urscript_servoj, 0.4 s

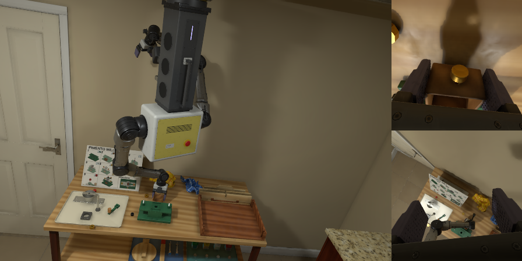R joints 142 14 -85 78 -75 100 58, 450 -10 997, 58 5 -81, 14 -99 4, 94. L joints 26 0 -104 75 35 -76 -126, 159 -75 48, -13 11 -99, -64 -77 0, 71. Torso joints 774. Base. Camera -1155 710 1315, 72 -55 -42, -54 -82 16
servoj([2.4812, 0.2436, -1.4860, 1.3565, -1.3038, 1.7369, 1.0183]) # right
rq_move(0) # right
servoj([0.4555, -0.0001, -1.8147, 1.3162, 0.6120, -1.3336, -2.2015]) # left
rq_move(63) # left
set_torso([0.774])
set_base([0.000, 0.000, 0.0000])

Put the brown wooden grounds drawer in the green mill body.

servoj([0.4480, 0.0084, -1.8211, 1.3259, 0.6025, -1.3319, -2.1915]) # left
rq_move(90) # left
set_base([0.000, 0.000, 0.0001])
